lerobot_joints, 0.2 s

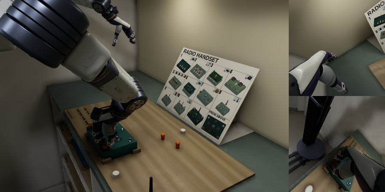R joints 31 81 -75 107 113 -49 -101, 291 -336 69, 0 0 -100, -22 98 0, 15, tips 14 32 125, 24 62 125, 6 62 125, -10 43 56, -22 42 51. L joints 94 37 -107 90 -122 56 -114, 665 167 268, 0 0 -100, -100 1 0, 96, tips 15 12 123, 21 -106 124, 4 -106 125, -13 -106 122, -28 -104 102. Torso joints 886. Base. Camera 21 -934 509, 53 75 -39, 82 -58 0
{"right_j1.pos": 30.8, "right_j2.pos": 81.0, "right_j3.pos": -74.7, "right_j4.pos": 107.5, "right_j5.pos": 113.3, "right_j6.pos": -48.5, "right_j7.pos": -100.8, "right_grip.pos": 16, "right_thumb_x.pos": 14.4, "right_thumb_y.pos": 31.6, "right_thumb_z.pos": 124.5, "right_index_x.pos": 24.1, "right_index_y.pos": 62.5, "right_index_z.pos": 125.3, "right_middle_x.pos": 5.8, "right_middle_y.pos": 61.5, "right_middle_z.pos": 124.6, "right_ring_x.pos": -10.2, "right_ring_y.pos": 42.7, "right_ring_z.pos": 56.2, "right_little_x.pos": -21.9, "right_little_y.pos": 41.6, "right_little_z.pos": 50.9, "left_j1.pos": 94.0, "left_j2.pos": 37.1, "left_j3.pos": -106.5, "left_j4.pos": 90.0, "left_j5.pos": -121.5, "left_j6.pos": 56.1, "left_j7.pos": -113.8, "left_grip.pos": 100, "left_thumb_x.pos": 15.0, "left_thumb_y.pos": 12.1, "left_thumb_z.pos": 123.1, "left_index_x.pos": 21.1, "left_index_y.pos": -105.7, "left_index_z.pos": 124.2, "left_middle_x.pos": 4.0, "left_middle_y.pos": -106.2, "left_middle_z.pos": 125.3, "left_ring_x.pos": -12.6, "left_ring_y.pos": -105.9, "left_ring_z.pos": 121.6, "left_little_x.pos": -28.2, "left_little_y.pos": -104.4, "left_little_z.pos": 102.2, "t1.pos": 885.6, "forward.pos": 0.0, "left.pos": 0.0, "turn_left.pos": 0.0}

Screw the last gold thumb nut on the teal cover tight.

{"right_j1.pos": 34.7, "right_j2.pos": 78.3, "right_j3.pos": -76.3, "right_j4.pos": 106.0, "right_j5.pos": 110.4, "right_j6.pos": -56.7, "right_j7.pos": -106.2, "right_grip.pos": 22, "right_thumb_x.pos": 14.4, "right_thumb_y.pos": 29.1, "right_thumb_z.pos": 124.5, "right_index_x.pos": 24.2, "right_index_y.pos": 66.5, "right_index_z.pos": 125.3, "right_middle_x.pos": 5.8, "right_middle_y.pos": 65.5, "right_middle_z.pos": 124.6, "right_ring_x.pos": -10.6, "right_ring_y.pos": 42.0, "right_ring_z.pos": 56.0, "right_little_x.pos": -21.5, "right_little_y.pos": 41.6, "right_little_z.pos": 50.8, "left_j1.pos": 94.0, "left_j2.pos": 37.1, "left_j3.pos": -106.5, "left_j4.pos": 89.9, "left_j5.pos": -121.5, "left_j6.pos": 56.1, "left_j7.pos": -113.9, "left_grip.pos": 100, "left_thumb_x.pos": 15.0, "left_thumb_y.pos": 12.0, "left_thumb_z.pos": 123.1, "left_index_x.pos": 21.1, "left_index_y.pos": -105.7, "left_index_z.pos": 124.2, "left_middle_x.pos": 4.0, "left_middle_y.pos": -106.2, "left_middle_z.pos": 125.3, "left_ring_x.pos": -12.6, "left_ring_y.pos": -105.9, "left_ring_z.pos": 121.5, "left_little_x.pos": -28.2, "left_little_y.pos": -104.4, "left_little_z.pos": 102.2, "t1.pos": 885.7, "forward.pos": 0.0, "left.pos": 0.1, "turn_left.pos": 0.0}
